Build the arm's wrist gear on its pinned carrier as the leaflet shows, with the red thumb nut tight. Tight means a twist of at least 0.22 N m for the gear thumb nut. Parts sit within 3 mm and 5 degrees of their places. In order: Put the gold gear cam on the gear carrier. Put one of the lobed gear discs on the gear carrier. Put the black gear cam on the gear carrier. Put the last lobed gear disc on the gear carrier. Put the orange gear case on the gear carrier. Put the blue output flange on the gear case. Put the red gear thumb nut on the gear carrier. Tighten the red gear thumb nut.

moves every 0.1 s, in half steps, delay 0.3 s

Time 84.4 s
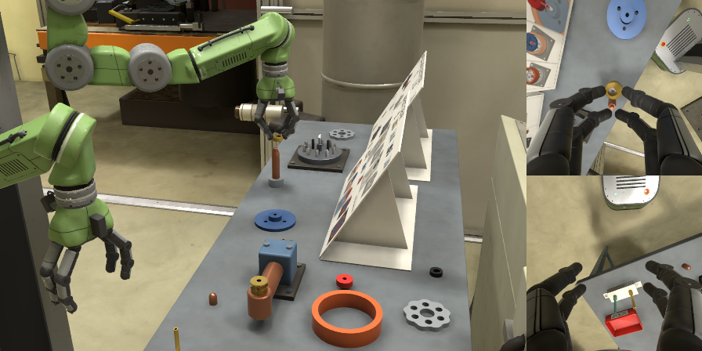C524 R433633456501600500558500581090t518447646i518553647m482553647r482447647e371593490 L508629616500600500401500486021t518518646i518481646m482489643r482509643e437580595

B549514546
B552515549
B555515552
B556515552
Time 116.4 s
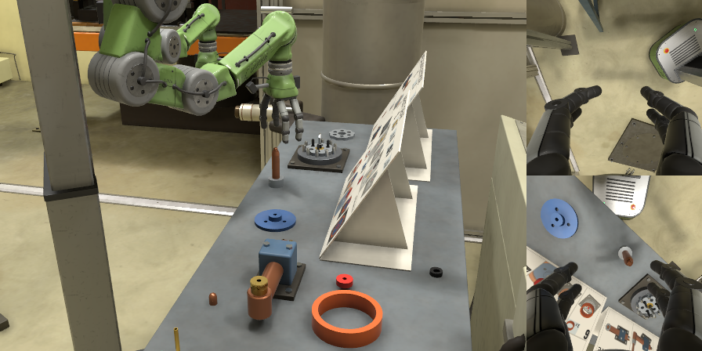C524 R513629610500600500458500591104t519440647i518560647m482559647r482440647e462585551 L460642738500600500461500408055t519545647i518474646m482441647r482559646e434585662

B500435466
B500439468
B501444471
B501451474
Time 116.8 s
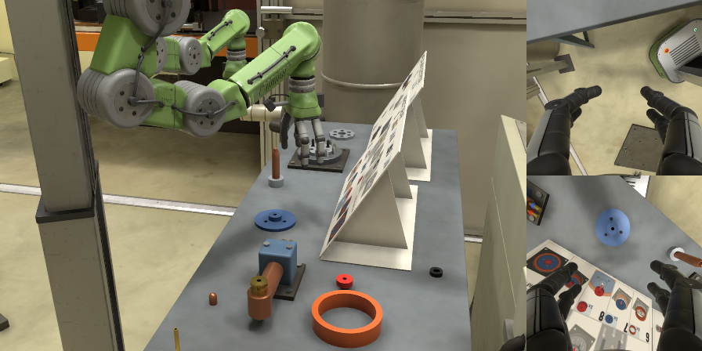C524 R523629571500600500468500595104t519440647i518560647m482559647r482440647e467585519 L484642704500600500452500412055t519545647i518474646m482441647r482559646e450585632

B501459479
B500468483
B500477488
B500487493
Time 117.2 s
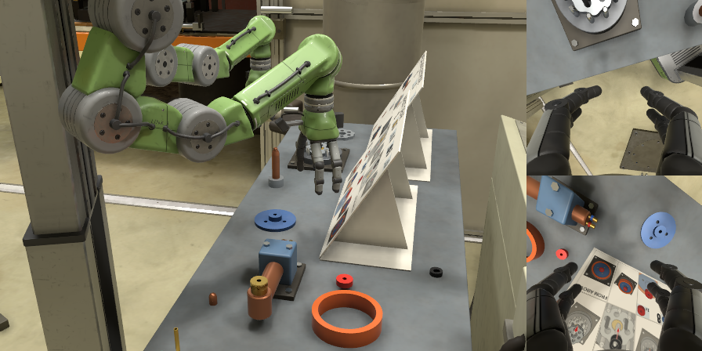C524 R528629540500600500476500597104t519440647i518560647m482559647r482440647e468585494 L500641676500600500445500417055t519545647i518474646m482441647r482559646e460585609

hold
hold
hold
hold
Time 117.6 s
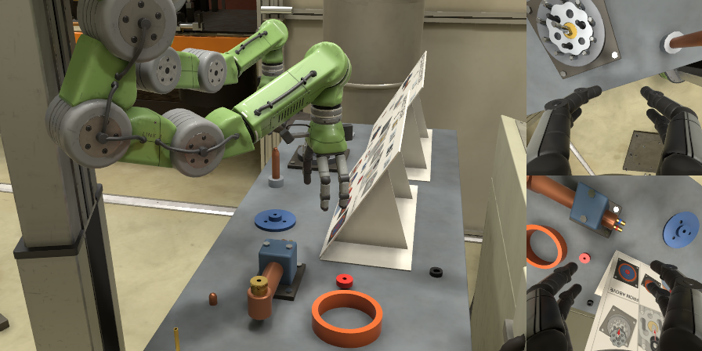C524 R529629528500600500479500598104t519440647i518560647m482559647r482440647e468585487 L506641665500600500442500419055t519545647i518474646m482441647r482559646e462585602

hold
hold
hold
hold
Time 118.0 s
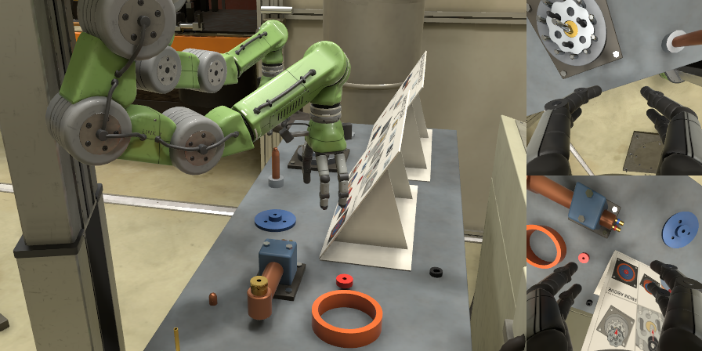C524 R529629530500600499479500598104t519440647i518560647m482559647r482440647e468585487 L506642667500600499442500418055t519545647i518474646m482441647r482559646e462585602

hold
R499500506t500504500i500499500m500498500r500501500
R504498505t500509500i500493500m500493500r500507500
R503488482t500511500i500489500m500489500r500511500
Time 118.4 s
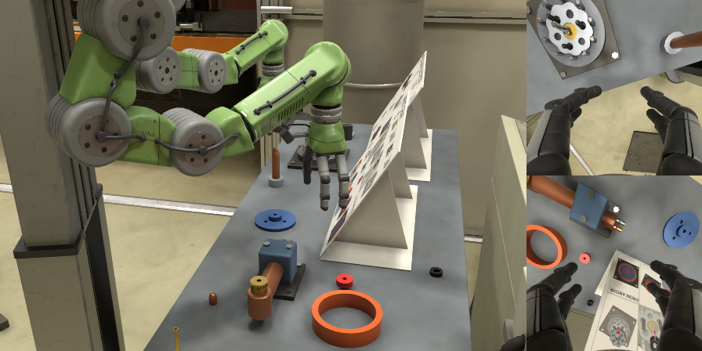C524 R529629529500600500479500598104t519440647i518560647m482559647r482440647e468585487 L506642666500600500442500419055t519545647i518474646m482441647r482559646e462585602

R507478452t500502500i500499500m500499500r500501500
R524470420t500507500i500486500m500486500r500514500e500490482
R545470398t500495500i500498500m500498500r500502500e514494483
R552496387t500499500i500497500m500497500r500503500e517502480
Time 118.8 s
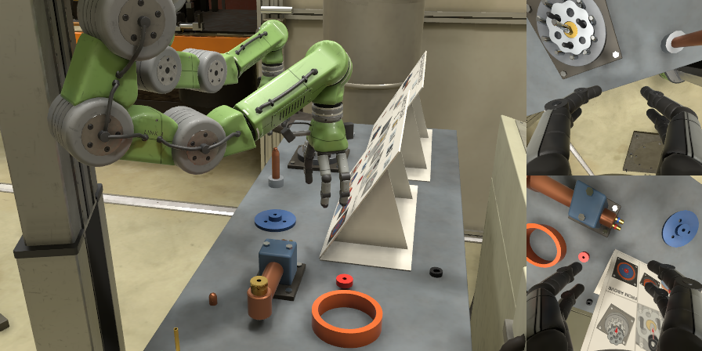C524 R530628528500600500479500598086t519450647i518552647m482552647r482448647e467584486 L506642666500600500442500419055t519545647i518474646m482441647r482559646e462585602

R554528387t500501500
R567556405t500513499i500481498m500481498r500519498
R586570431t500502500i500500499m500501500r500500499
R606574464t500499500i500504500m500505500
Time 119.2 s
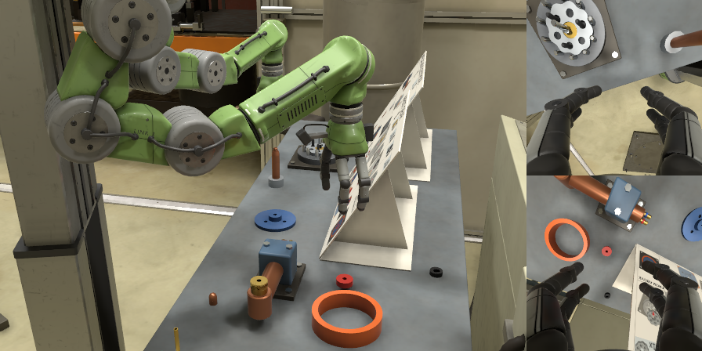C524 R539625507500600501479499598084t519448647i518548647m482547647r482452647e470585481 L506642666500600500442500418055t519545647i518474646m482441647r482559646e462585602

R619574493r500491500
R620568507i500504500
R611560512
R594544513
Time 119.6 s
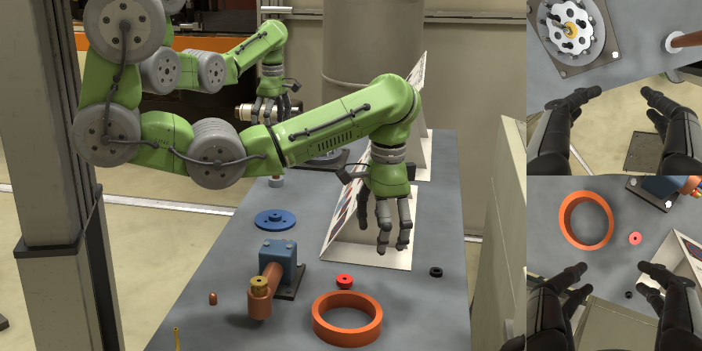C524 R559640495498600500479500598077t519453647i518545647m482546647r482454646e488589482 L506642666500600500442500418055t519545647i518474646m482441647r482559646e462585602

R576526513
R553510511
R534502506
R518498503
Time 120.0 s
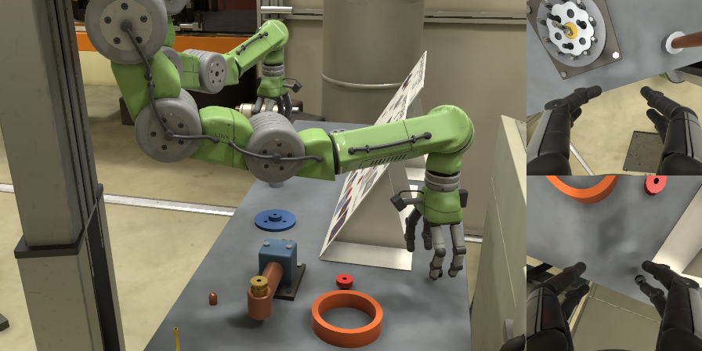C524 R581651497498600499479500598079t519452647i518548647m482548647r482453646e508585485 L506642666500600500442500419055t519545647i518474646m482441647r482559646e462585602

R508498501
hold
hold
hold
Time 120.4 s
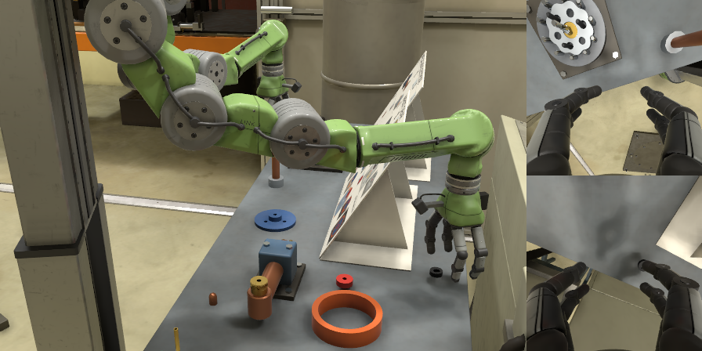C524 R588652498499600500479500598079t519452647i518548647m482548647r482453646e512582486 L506642666500600500442500419055t519545647i518474646m482441647r482559646e462585602

R504508507501500494500
R510520518501500489500
R514534523502500483500
R512538521501500479500
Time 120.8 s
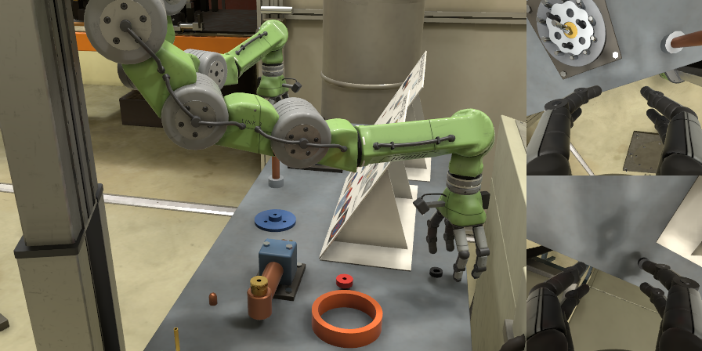C524 R589653499501600500479500598079t519452647i518548647m482548647r482453646e512582486 L506642666500600500442500419055t519545647i518474646m482441647r482559646e462585602

R506530513499500480500
R501516504500500484500
hold
hold
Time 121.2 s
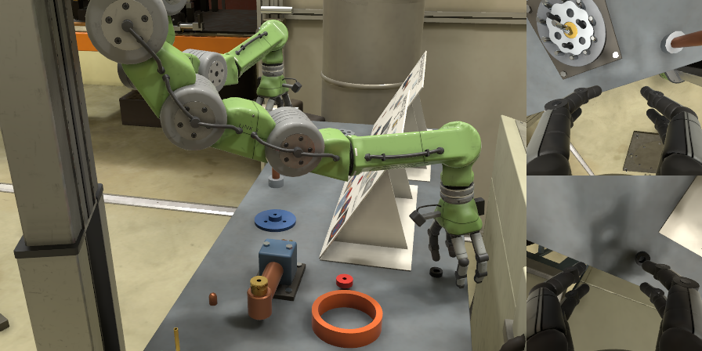C524 R592660504513599499479503598079t519452647i518548647m482548647r482453646e508588488 L506642666500600500442500419055t519545647i518474646m482441647r482559646e462585602

hold
hold
hold
hold
hold
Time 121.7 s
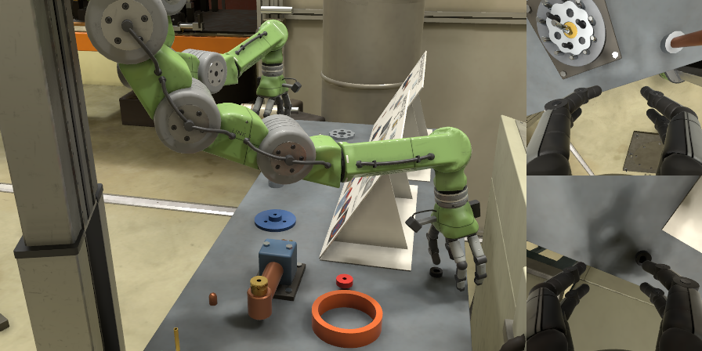C524 R592661504517599500479504598079t519452647i518548647m482548647r482453646e506590487 L506642666500600500442500419055t519545647i518474646m482441647r482559646e462585602

hold
R499506496
R499514496
R499516496500500497500
R497514497
R497508497
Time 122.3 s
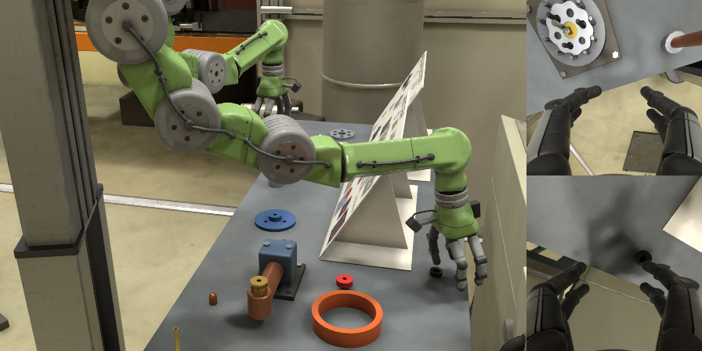C524 R592662504517599500479504598079t519452647i518548647m482548647r482453646e507590487 L506642666500600500442500419055t519545647i518474646m482441647r482559646e462585602

R499500498
hold
hold
hold
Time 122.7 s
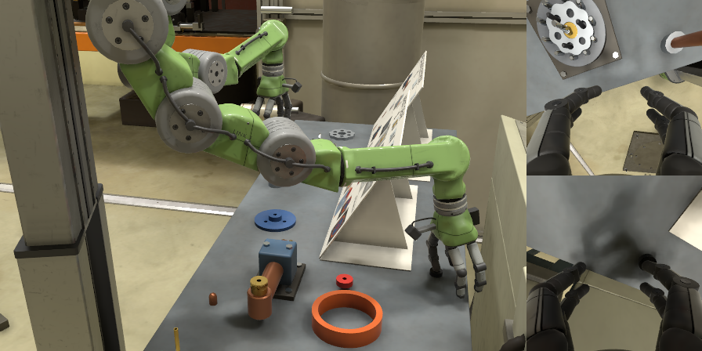C524 R593665503518598500479504598079t519452647i518548647m482548647r482453646e506590487 L506642666500600500442500419055t519545647i518474646m482441647r482559646e462585602

R499500498
hold
R497502497
hold
R496502495
R498502491
R498502486
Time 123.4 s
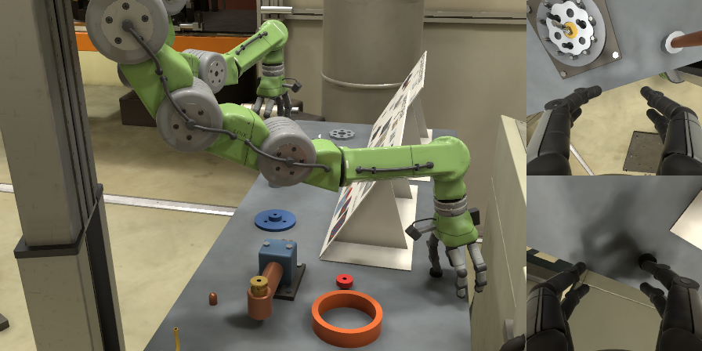C524 R593665503518598500479504598080t519452647i518548647m482548647r482453646e506590487 L506642666500600500442500419055t519545647i518474646m482441647r482559646e462585602

R496502480
R494502471
R495502465
R495500465
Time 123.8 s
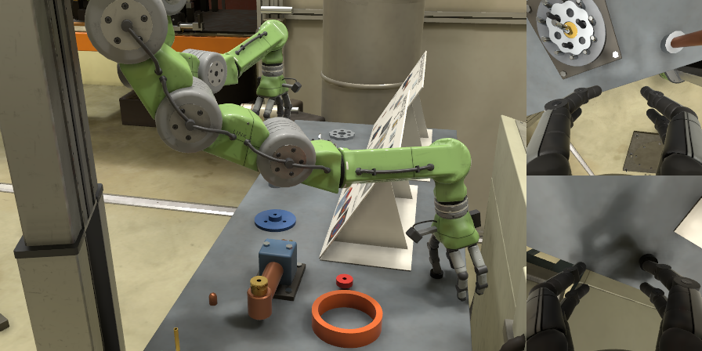C524 R592665501518598500479504598081t519452647i518549646m482548647r482453646e506591486 L506642666500600500442500419055t519545647i518474646m482441647r482559646e462585602

R493500470i500498501
R495502475i500497501
R496502483
R497502490
